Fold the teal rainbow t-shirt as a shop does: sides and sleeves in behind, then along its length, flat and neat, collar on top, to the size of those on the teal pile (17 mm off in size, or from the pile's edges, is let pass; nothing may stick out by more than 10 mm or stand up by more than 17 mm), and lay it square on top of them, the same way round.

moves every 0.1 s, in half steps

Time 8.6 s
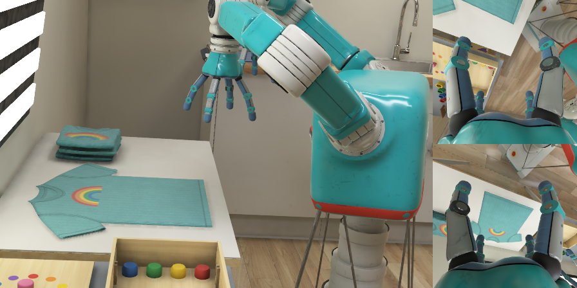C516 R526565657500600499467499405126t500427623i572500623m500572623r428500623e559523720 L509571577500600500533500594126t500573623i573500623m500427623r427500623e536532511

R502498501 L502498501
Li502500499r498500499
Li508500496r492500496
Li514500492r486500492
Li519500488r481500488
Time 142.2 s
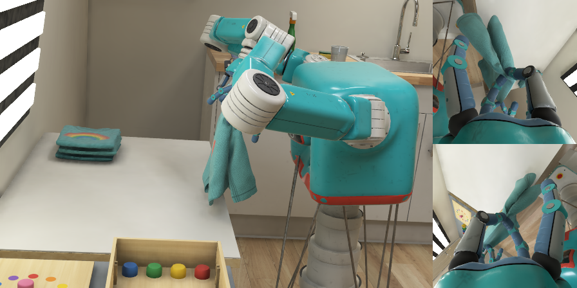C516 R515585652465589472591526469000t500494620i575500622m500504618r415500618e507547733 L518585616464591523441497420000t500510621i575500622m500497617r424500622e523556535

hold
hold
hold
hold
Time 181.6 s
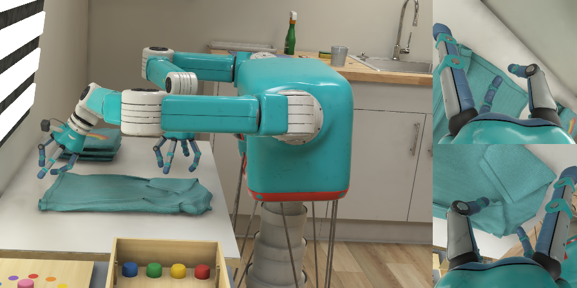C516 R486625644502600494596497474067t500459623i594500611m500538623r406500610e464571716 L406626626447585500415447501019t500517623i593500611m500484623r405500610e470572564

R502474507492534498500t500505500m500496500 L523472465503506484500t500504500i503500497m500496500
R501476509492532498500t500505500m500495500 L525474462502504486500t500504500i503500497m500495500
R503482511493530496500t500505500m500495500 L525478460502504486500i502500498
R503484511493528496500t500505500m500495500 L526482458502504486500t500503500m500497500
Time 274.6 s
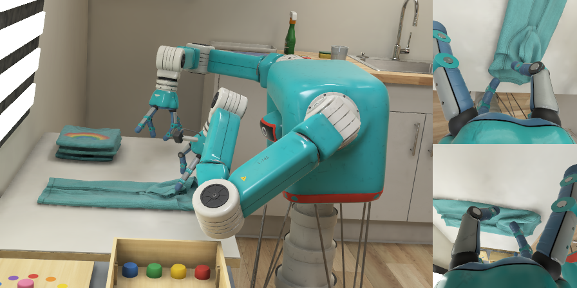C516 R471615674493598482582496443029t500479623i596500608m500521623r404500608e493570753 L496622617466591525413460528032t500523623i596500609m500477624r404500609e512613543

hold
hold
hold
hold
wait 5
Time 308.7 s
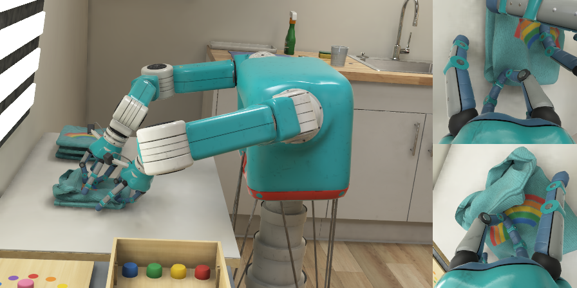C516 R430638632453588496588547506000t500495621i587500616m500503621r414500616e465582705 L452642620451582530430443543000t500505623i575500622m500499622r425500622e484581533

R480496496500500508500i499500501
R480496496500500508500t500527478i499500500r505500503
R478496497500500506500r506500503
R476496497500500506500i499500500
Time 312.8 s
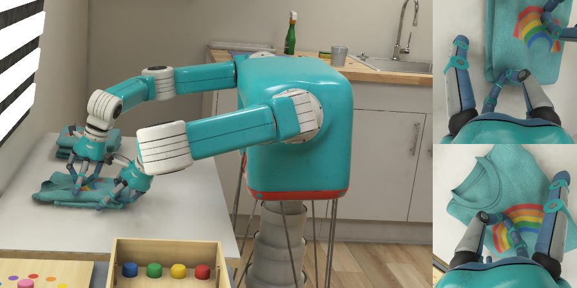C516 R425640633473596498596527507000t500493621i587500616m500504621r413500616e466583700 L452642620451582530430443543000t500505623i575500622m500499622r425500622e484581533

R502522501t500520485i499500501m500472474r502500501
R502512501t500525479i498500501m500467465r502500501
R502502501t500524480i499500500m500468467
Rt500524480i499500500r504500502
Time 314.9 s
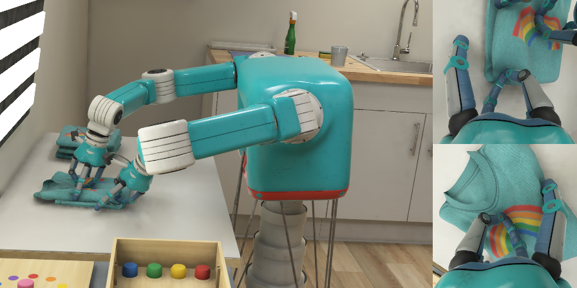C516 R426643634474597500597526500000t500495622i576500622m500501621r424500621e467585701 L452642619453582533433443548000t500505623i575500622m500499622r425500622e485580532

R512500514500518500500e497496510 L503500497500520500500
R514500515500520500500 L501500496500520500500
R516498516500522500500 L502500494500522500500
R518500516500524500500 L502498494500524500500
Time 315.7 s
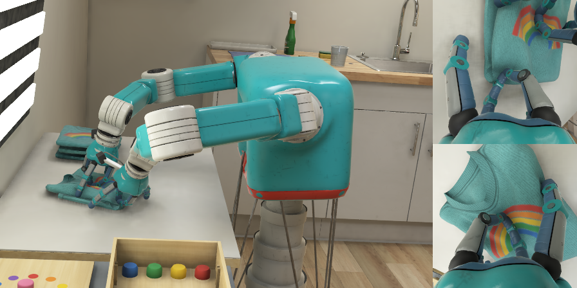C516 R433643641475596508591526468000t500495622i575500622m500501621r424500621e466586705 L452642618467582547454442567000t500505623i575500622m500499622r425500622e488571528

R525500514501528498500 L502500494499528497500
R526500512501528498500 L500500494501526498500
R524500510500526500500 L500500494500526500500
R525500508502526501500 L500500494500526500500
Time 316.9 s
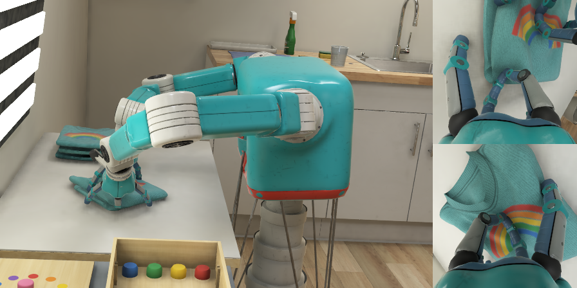C516 R446643645483597519564526427000t500495622i575500622m500501621r424500621e467590706 L452642615495582557493443582000t500505623i575500622m500499622r425500622e487566528

R508500500500508500500e498494499 L501500498
Re498498499
hold
hold
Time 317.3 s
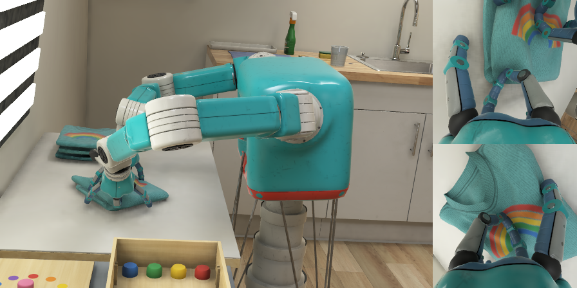C516 R447643645483597520561526425000t500495622i575500622m500501621r424500621e467589706 L452642615496582557495443582000t500505623i575500622m500499622r425500622e487567528

hold
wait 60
R502488501500498500500 L502490501498498499500
R502478501500496500500 L502478501498494499500e498474506
R502470501498496499500e493470502 L502472501496490501500e499468504
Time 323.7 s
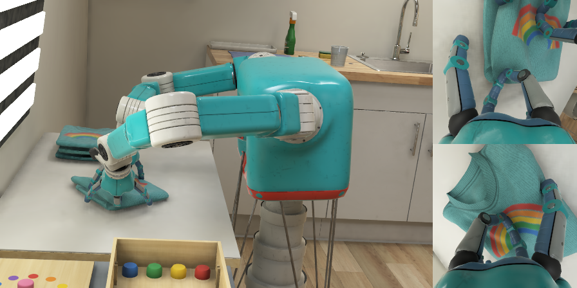C516 R447641645483597520562526426000t500495622i575500622m500502621r425500622e466588706 L452640615496582556493443582000t500505623i575500622m500499622r425500622e487565528

R503466499499494497500e492462506 L502470501496490501500e501472503
R502466501501494498500e494472505 L502472501496490499500e501474503
R502468501500494500500t500524481i497500501m500468469r503500501e496480505 L502472501496488499500
R502474501498488499500i498500501m500469470r502500501 L502476501494486498500
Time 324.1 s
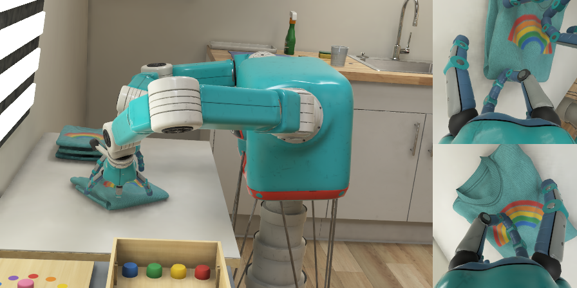C516 R447635645483597519565525428000t500495622i575500622m500502621r425500622e465581707 L452635615492584554487446583000t500505623i575500622m500499622r425500622e488558529

R501478503497484497500t500524480i499500501m500468467r501500501 L500478500494482498500t500474479i498500501m500533467r502500501
R501480509497482495500t500519486i506500498m500474477r494500498 L498480499494478498500m500532468
R504480514497478495500t500506496i512500494m500492494r486500493 L494480498495476496500t500475480i498500501m500532469r503500502
R505480518497476495500t500496501i515500491m500507501r484500491 L490480497495476496500t500480485i498500501m500526477r504500502
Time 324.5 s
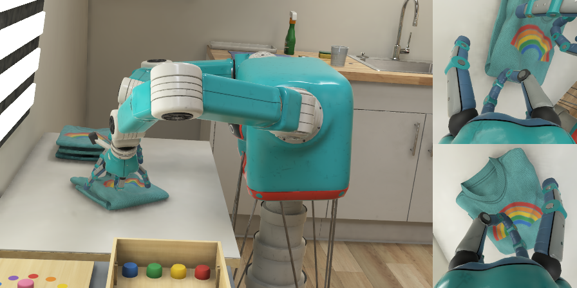C516 R447631647484598514576521438000t500495622i579500620m500503622r420500620e464579711 L451631615485587548472450582000t500505623i574500623m500499622r426500623e488553531

R505482523498476493500t500493501m500509501 L486480498493474496500t500483488i497500501m500522482r505500502
R506484527497476495500i511500492m500508502r492500494 L484480497493472496500t500489491i504500498m500515487r497500498
R508484530497474495500t500496501i508500493m500506502r495500496 L480480496493472496500t500499497i512500494m500501496r488500494e494474519
R508486530498474493500i506500495 L478482495493472496500t500506500i520500488m500491501r481500490
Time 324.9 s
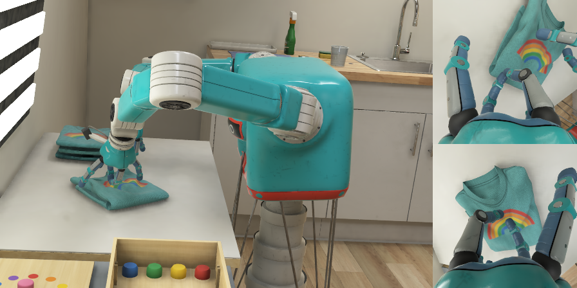C516 R448627652485599509587517454009t500488623i593500611m500511623r408500612e464578719 L447627614479589540454455577000t500506622i577500622m500497621r425500622e487548534

R507488532498474493500t500498500m500503500r497500497 L476484497492470498500t500507501i515500491m500490502r484500491
R506488533497474495500m500502500r497500497 L476486497492468498500i511500492r489500493
R505488531497476495500m500502500r497500497 L475486499493468496500i507500494r491500493
R504492528497476495500 L475488500491468495500t500500501m500499501
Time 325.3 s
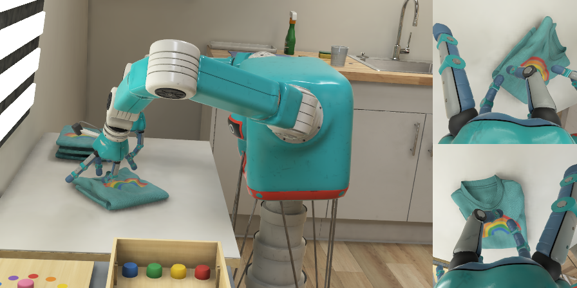C516 R450625659488599504595513471014t500486623i596500608m500513623r407500611e465577728 L441625613474592529435461566011t500513623i592500612m500488623r408500612e485544539

R503494524498474493500t500498501m500502500 L476490503493468496500t500501500m500500499
R502496520498472493500 L477492507495466494500t500495497i503500498m500507496r499500500
R502496515499470496500t500497500m500503500 L480492510496466492500t500500499i503500497m500499500r499500499
R500498513501470496500 L479494512496466492500i503500497m500498501
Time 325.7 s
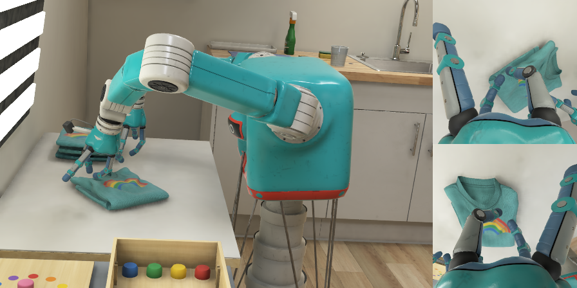C516 R450625664492600501599508492018t500484623i596500608m500515623r406500611e466577734 L436623614473594518419467549006t500510622i594500611m500491621r404500609e481543546

R499498510502468494500t500497500m500503500 L479494514498466493500i503500498m500496502r499500499e483494541
R499500510500470494500m500503500 L480494517499466491500t500501501r497500497e485494541
R499500510499470496500t500497500m500503500 L479494521499466491500t500501501
R500502508501472496500 L478496523498466493500
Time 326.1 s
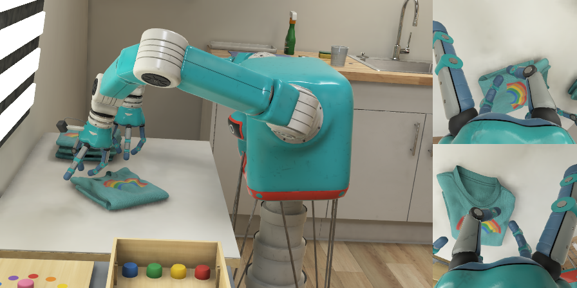C516 R449625666495600500599505513023t500482623i596500608m500518623r406500611e466577736 L431623617475596510408473529012t500513623i596500609m500487623r406500611e478542555

R498500506501474496500t500497500m500503500 L478494523500466494500t500501500i501500499m500498500
R498502506501476496500 L480496523500466494500t500501500
R498502506501480496500t500498500m500503500 L482496524499466491500t500502500m500498500
R499502504501482496500 L482496524499468491500
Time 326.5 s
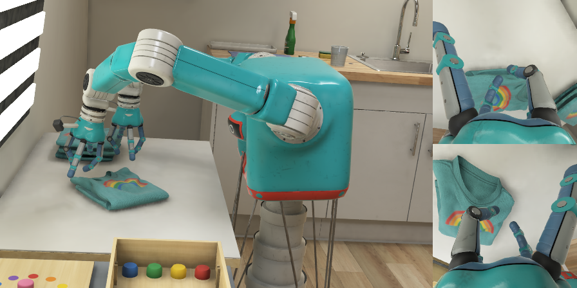C516 R449626667499600500594501533030t500478623i596500608m500522623r406500611e467577737 L426622623480598503402480501015t500514623i595500610m500486623r406500611e474544564

R499502504501484498500m500501500 L484496524498468493500t500502500m500498500
R501500503501490498500 L487496523498468493500
L488496524498468493500t500502500m500498500
L491498522500468494500t500501500
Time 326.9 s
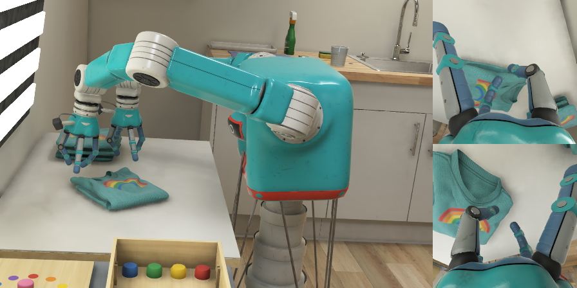C516 R449627668500600500591500541031t500478623i596500608m500523623r406500611e467578737 L423622627485599498403485480018t500516623i595500610m500484623r406500611e472547574

L493498521502470494500t500502500m500498500
L496498520501474496500
L498498520501474496500t500502500m500498500
L497500522503474497500
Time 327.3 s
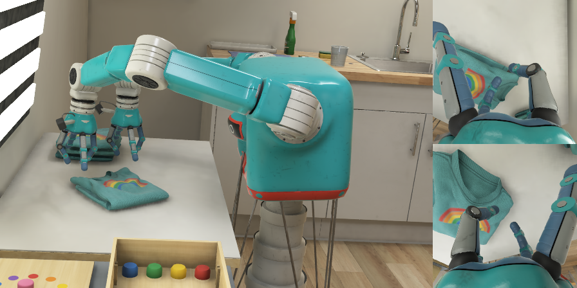C516 R449627668500600500591500541031t500478623i596500608m500523623r406500611e467578737 L422622632491599496411490457023t500518623i595500610m500482623r406500611e471549581

L499502523504476495500t500502500m500498500
L499502523503476497500t500501500
L500502525503476497500t500502500m500498500
L503502524503478497500t500501500
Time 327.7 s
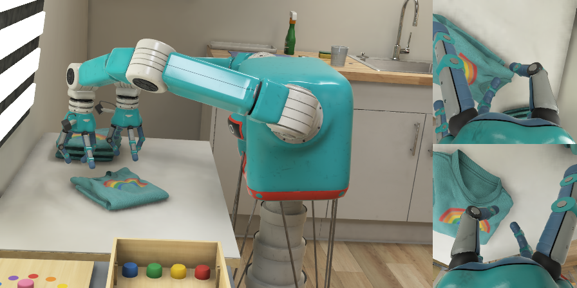C516 R449627668500600500591500541031t500478623i596500608m500523623r406500611e467578737 L421624638495600497420494440026t500520623i595500610m500480623r406500611e471552587

L504502522503480497500t500501500m500498500
L502504520503482497500
L502504520503482497500t500501500
L504502520503482499500
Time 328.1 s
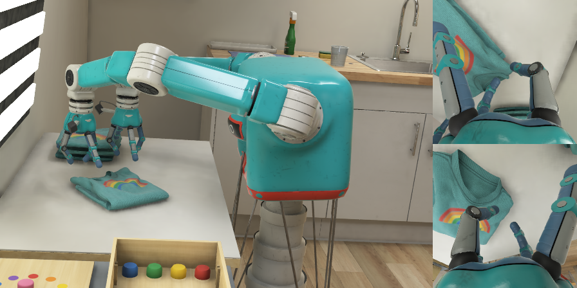C516 R449627668500600500591500541031t500478623i596500608m500523623r406500611e467578737 L422625642498600499430498429029t500521623i595500610m500479623r406500611e471555591

L505502518501484498500t500501500m500499500
L505502516501486498500t500501500
L504502514503488499500
L503498509
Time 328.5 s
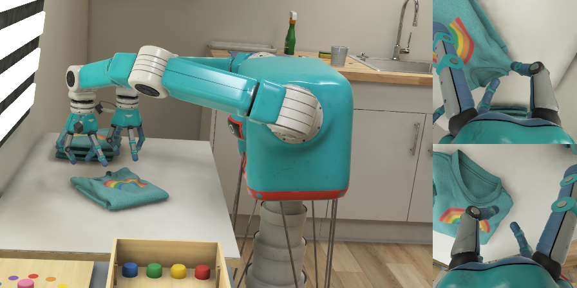C516 R449627668500600500591500541031t500478623i596500608m500523623r406500611e467578737 L422626646500600500438499422031t500522623i595500610m500478623r406500611e472556595

L501496503500498500500
hold
hold
R500502500 L502502501500502500500
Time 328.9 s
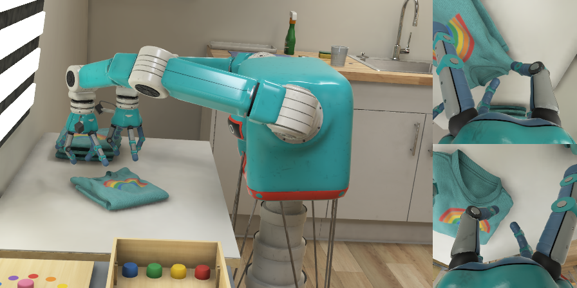C516 R449627668500600500591500541031t500478623i596500608m500523623r406500611e467578737 L422626646500600500439500421031t500522623i595500610m500478623r406500611e472557595

R498506499500498500500m500499500 L503504503500506500500t500499500m500501500r498500498
R498510499 L503508505500508500500r497500497
R498512499499496502500t500501499m500498499r498500498 L501510504500508500500r498500498
R498516499t500501500m500499500r497500497 L503514503500510500500r497500497
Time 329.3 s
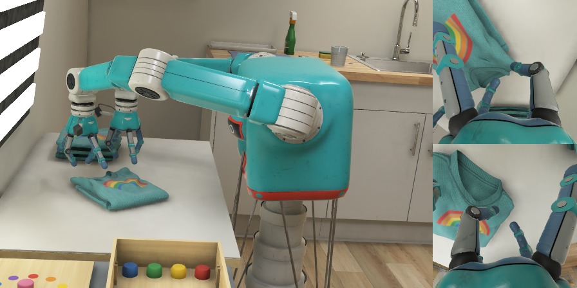C516 R448629667500600500591500542030t500478623i596500608m500522623r406500611e467579737 L422628647500600500435500424029t500521623i595500610m500478623r406500611e472558596

R498518499500496500500m500499500r498500498 L503516503500510500500
R497520501t500504499i498500502m500494498r498500498 L501518503500510500500
R499522502500498500500t500501500i500500501m500499500r497500497 L501518503500512500500r497500497
R500522500500496500500 L503520503500512500500t500496499i501500499m500506498r498500498
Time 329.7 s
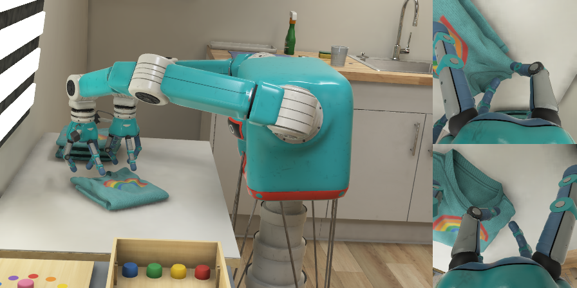C516 R447634668500600500590500544024t500481622i596500609m500518622r407500611e467582737 L423633648500600500428500430029t500521623i595500610m500479623r407500611e471561597

R501522498m500502501 L504522501500512500500t500500501m500499500r497500497
R500522500 L502522501500508500500t500497499m500504499r497500498
R500522500 L502522501500504500500t500501500i502500498m500498501
R500520500i502500498 L502522501499504502500m500499501r497500497
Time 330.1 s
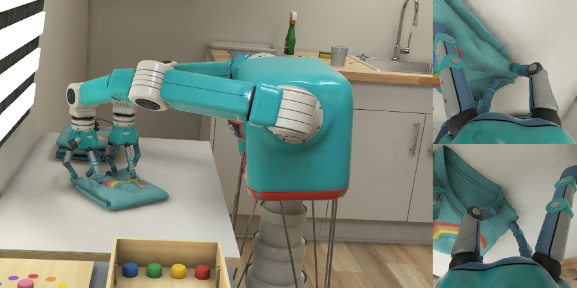C516 R447640667500600500589500546027t500480623i595500610m500520623r407500611e467585736 L423638648500600500424500435024t500519623i594500610m500481622r406500610e471565598

R500518500 L502522501501504503500
R502516501 L502518501i503500497
R503512499 L503514499500502500500
R503506499m500501500 L502508501
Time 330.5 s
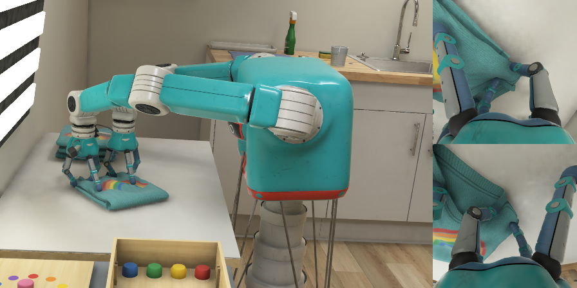C516 R447644667500600500589500546027t500480623i595500610m500520623r407500611e468587736 L423643648500600500423500437027t500520623i595500610m500480623r404500609e471568598

hold
Li503500497
Lt500501501
Rt500499501 Li504500496m500498501
Rm500502501
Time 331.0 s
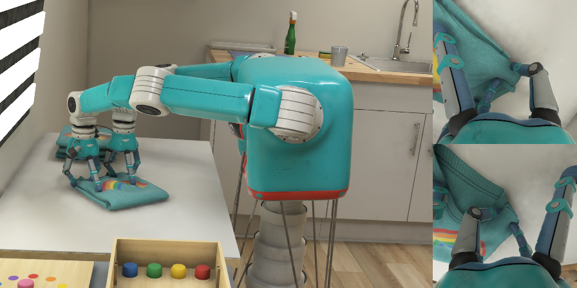C516 R447644667500600500589500546026t500480623i595500610m500520623r407500611e468587736 L423643648500600500423500437026t500521623i595500610m500481622r404500608e471568598

R500502500t500499500m500501500r497500497 L503502499t500499500i502500498
Rt500506498i501500499m500492497r498500498 Lt500494498i500500499m500507498r501500501
Rt500511495i498500502m500484493r501500500 Lt500489495i497500502m500514494r504500504
Rt500515493i495500504m500479489r503500502 L500502500t500487493i495500504m500518491r505500504
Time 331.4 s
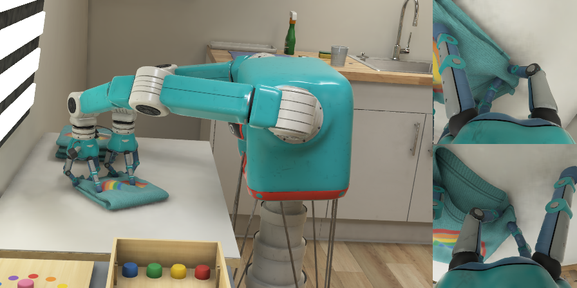C516 R447644667500600500589500546009t500488620i593500611m500511619r409500613e468587736 L423643648500600500423500437010t500513620i592500612m500489619r406500610e471568598

Rt500514492i494500505m500480488r504500503 Lt500488494i495500504m500516491r505500504
Rt500512493i494500504m500483489r504500503 Lt500489494i496500503m500515491r505500504
Rt500514491i495500504m500481487 Lt500488493i497500502m500517489r505500504
Rt500518488i496500503m500476481r502500502 Lt500482487i497500502m500525480r506500504
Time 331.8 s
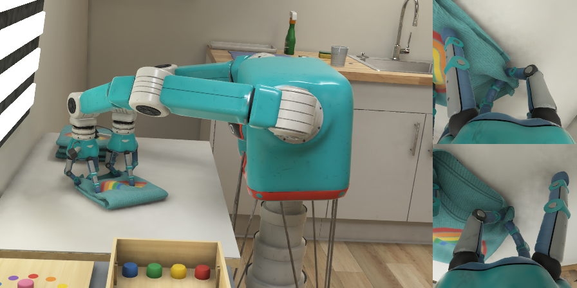C516 R447644667500600500589500546001t500491619i587500616m500506617r413500616e468587736 L423644648500600500423500437002t500509619i588500616m500493617r411500614e471568598

Rt500519486i495500503m500475479 Lt500480486m500526478r506500504
Rt500521485i498500501m500474478 Li498500501m500526478r506500503
R502498501m500473477r503500502 L500498500t500480485m500527478r506500503
R502492501t500522484i498500501 L501492498t500479485m500527477r505500503
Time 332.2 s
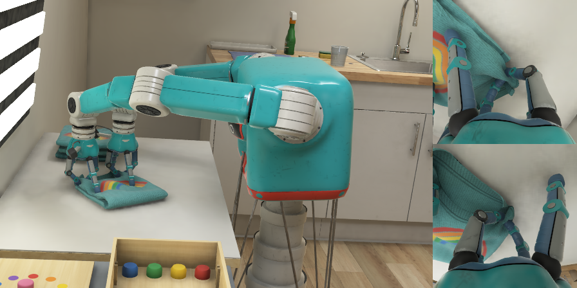C516 R447644667500600500589500546000t500492620i584500618m500505618r413500616e468587736 L423643648500600500423500437001t500509619i585500618m500494618r419500619e471568598

R502484501t500522483i496500502m500472475 L503484499t500479484m500528476r506500503
R503478499r503500502 L503478499
R505472497t500523482i496500502r503500502 L503472499r503500501
R505472497i497500502 L503472497t500478483
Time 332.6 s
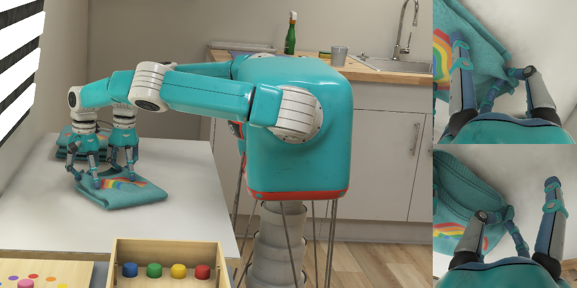C516 R447640667500600500589500545000t500492620i579500620m500505619r416500618e467585736 L423639648500600500423500437001t500509620i581500620m500494618r424500622e471565597

R503472497i497500501 L501472496r501500500
R503474499m500471474 L501474498
R503478499 L503478499m500529475
Ri498500501
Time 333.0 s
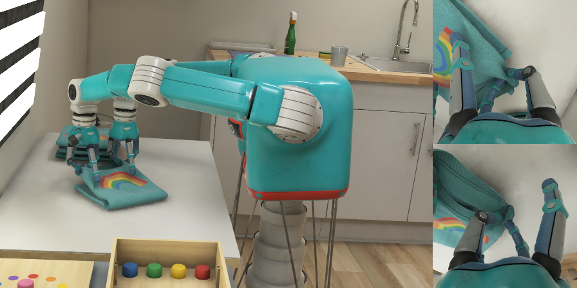C516 R447635667500600500589500546000t500492620i577500621m500505619r417500619e467583736 L423634647500600500423500437001t500508620i581500620m500493619r425500622e471562595

Rm500471473 Lm500529474
hold
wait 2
R505496497 L503496497
R506496494 L507496492
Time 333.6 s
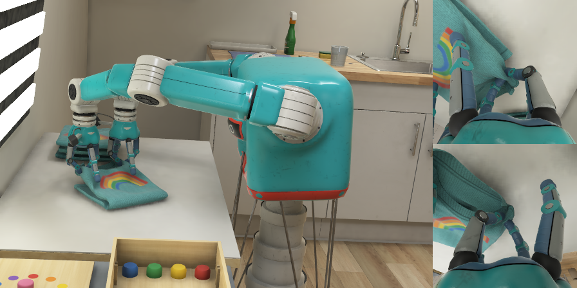C516 R448635666500600500589500546000t500492620i575500622m500505619r417500619e467582736 L424634647500600500423500437001t500508620i581500620m500493619r425500622e471561595

R507494490 L510494488
R508494488 L510494488
R510496488 L511494487
R510496488 L513496485
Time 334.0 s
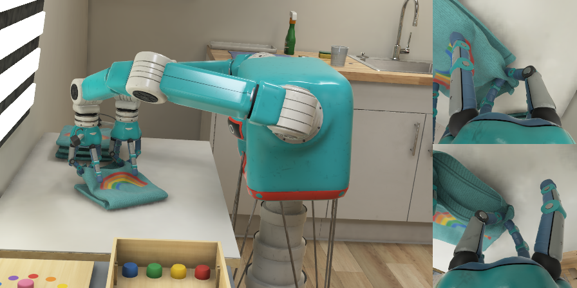C516 R449635664500600500589500546000t500492620i575500622m500505619r417500619e466582734 L425634644499600500423500437001t500508620i581500620m500493619r425500622e470559591

R510494488 L511496485
R510494488 L511496487
R507496490 L508494488
R507496492 L507494492
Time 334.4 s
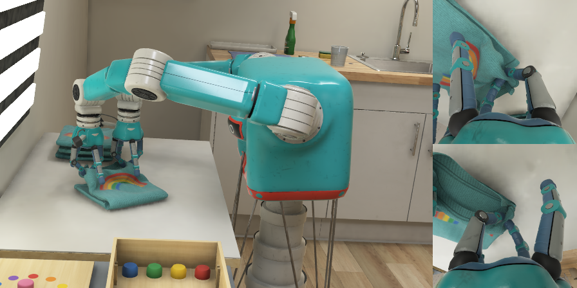C516 R451634661500600500589500546000t500492620i575500622m500505619r417500619e466582732 L427633641499600500423500437001t500508620i581500620m500493619r425500622e470557587

L506496495
hold
hold
hold
R502488501e499488502 L502488501
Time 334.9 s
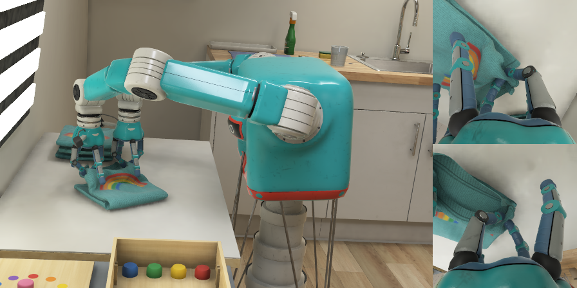C516 R451634661500600500589500546000t500492620i575500622m500505619r417500619e466582731 L428633641499600500423500437001t500508620i581500620m500493619r425500622e470556586

R502478501 L502478501
R503472499 L502470501
R504470499 L502470501
R504466499 L502468501
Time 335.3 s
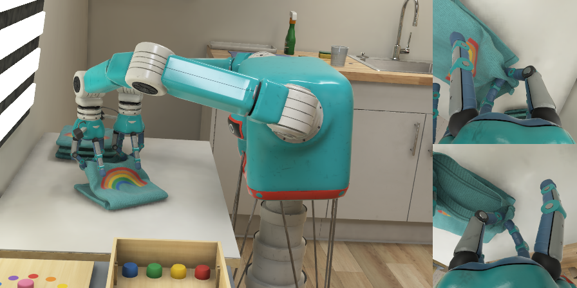C516 R451629661500600500589500546000t500492620i575500622m500505619r417500619e465579731 L428628641499600500423500437001t500508620i581500620m500493619r425500622e471553586

R505466497 L504464499
R508462496 L505460497
R509460492 L506460494
R512460489 L510460488
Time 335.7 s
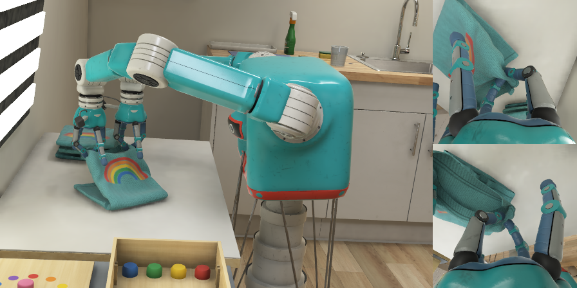C516 R452621660500600500589500546000t500492620i575500622m500505619r417500619e465575730 L429620640499600500422499437001t500508620i581500620m500493619r425500622e472549584

R515460486 L513460485e509466484
R517460480 L516460482
R519460479 L519460479
R522462477 L522462476
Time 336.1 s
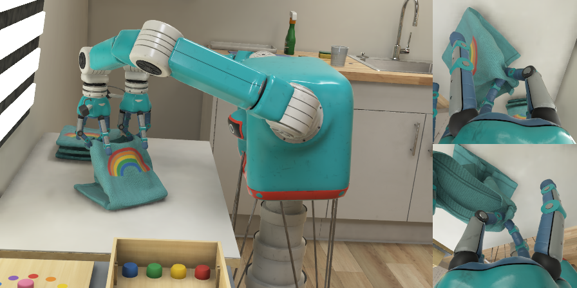C516 R455613656500600500589500545000t500492620i575500622m500505619r417500619e464570727 L432612636499600500423499437001t500508620i581500620m500493619r425500622e474541579

R523464474 L523464474
R526468470e499468477 L525468472
R527472469e501456477 L526472470
R527476469e501466475 L527474469
